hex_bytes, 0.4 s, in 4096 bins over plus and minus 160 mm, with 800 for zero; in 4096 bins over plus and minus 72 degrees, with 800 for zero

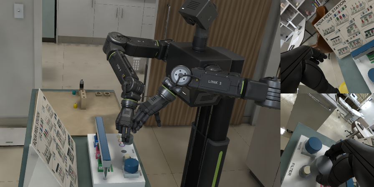R 23 693 1177, 1 100 1, -18 1 -98, 32, tips 13 15 104, 21 60 106, 6 59 105, -8 36 47, -18 35 42. L 79 547 1016, 0 100 0, 91 0 41, 81, tips 13 10 103, 18 -89 104, 3 -90 105, -11 -90 102, -24 -88 86. Base. Camera 836, 4 39 92, 99 -11 0

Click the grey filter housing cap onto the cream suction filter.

82D8289817F97FC7E7C8B800800800800800800800800800800800800800800800800800800800800800000800800800800800800800800800800800800800800800800800800
